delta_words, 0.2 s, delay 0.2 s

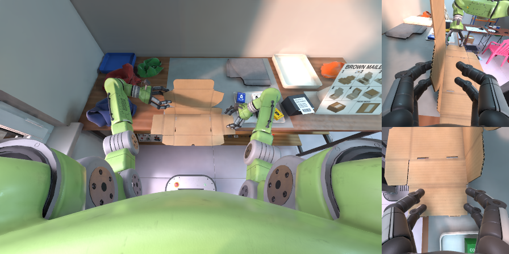R 240 709 397, -52 85 0, 0 0 100, 80, tips 19 -48 147, 18 48 147, -18 47 147, -18 -49 147. L -123 578 450, 91 41 3, 5 -6 -100, 40, tips 18 28 147, 18 -28 147, -18 -28 147, -18 28 147. Base. Head 0 64. Camera 737, 0 90 44, 100 0 0

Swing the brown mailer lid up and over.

R left 1 down 9 near 1 tipaway 0 open 1t500500500i500500500m500508499r500509500 L left 2 down 5 near 33 tipaway 10 cw 7 tipleft 1 close 29t500484495i500522492m500522492r500479493
